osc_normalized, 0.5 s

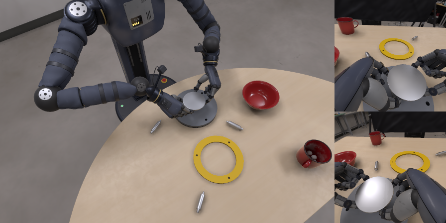R 494 -45 71, 2 67 -74, 100 -3 0, 33, tips 15 14 125, 15 79 126, 6 43 74, -10 40 66, -21 39 60. L 494 32 69, 2 -67 -74, -100 -3 0, 33, tips 15 -14 124, 15 -79 125, 6 -44 74, -10 -40 66, -21 -39 60. Base. Camera 874 -360 815, -46 27 -85, 58 81 -7

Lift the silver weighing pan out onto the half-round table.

[0.220, -0.529, -0.024, 0.000, 0.000, 0.000, 0.34, 0.000, 0.000, 0.000, -0.001, 0.003, -0.006, 0.000, 0.000, 0.000, 0.000, 0.000, 0.000, 0.000, 0.000, 0.000, 0.220, -0.532, -0.023, 0.000, 0.000, 0.000, 0.32, 0.000, 0.000, 0.000, 0.000, 0.000, 0.000, 0.000, 0.000, 0.000, 0.000, 0.000, 0.000, 0.000, 0.000, 0.000, 0.000, 0.000, 0.000]
